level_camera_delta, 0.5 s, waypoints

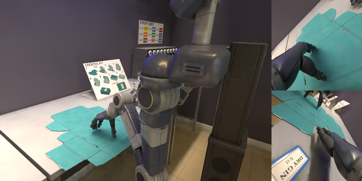R -18 503 1108, -11 98 -14, -66 -18 -73, 31, tips 55 104 74, 27 145 95, 4 154 102, -17 145 97, -40 122 85. L -131 463 751, -4 100 3, 80 5 -60, 96, tips 15 12 123, 21 -106 124, 4 -107 125, -13 -107 122, -28 -104 102. Base. Camera 1368, 1 31 95, 100 -4 0

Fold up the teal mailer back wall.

R481527508487495513499t499500500i500500500m500500500r500500500 L500505499501500501500t500499500 B500500500
